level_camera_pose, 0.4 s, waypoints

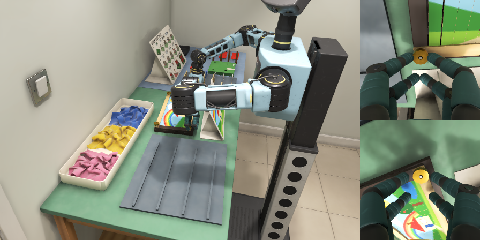R 97 747 1366, -6 99 -9, 86 0 -51, 31, tips 19 -24 131, 19 24 131, -19 23 131, -19 -23 131. L 78 749 1065, 8 100 -2, 23 0 97, 19, tips 19 18 131, 19 -17 131, -19 -8 128, -19 7 128. Base. Camera 798, 1 56 83, 100 -2 0
R524687592494599491586500449031t500500500i500500500m500500500r500500500 L519687516508600498523500597019t500500500i500500500m500500500r500500500 B500500500

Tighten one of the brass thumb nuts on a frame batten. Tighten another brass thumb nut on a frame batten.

R527687591502599487598500518031 L519687516508600498522500598004t500493498i502513496m500500499
